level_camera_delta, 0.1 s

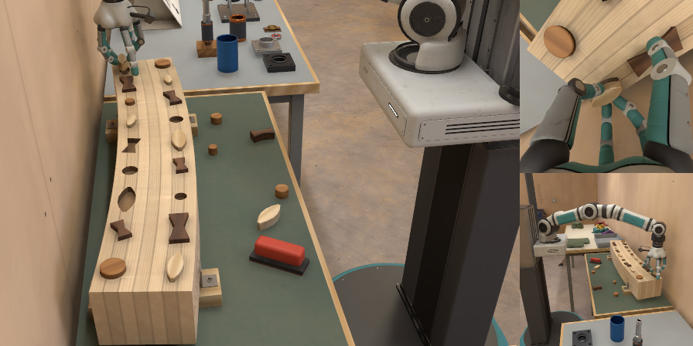R -345 644 1480, 0 100 0, -98 0 -21, 22, tips 0 -18 146, 88 -29 145, 11 16 146, -11 16 146, -93 -31 144. Base. Camera 826, 0 56 83, 100 0 0

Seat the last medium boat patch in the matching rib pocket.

R502505502500501500485t500517491i500500500m495486493r505487493l500500500 B500500500
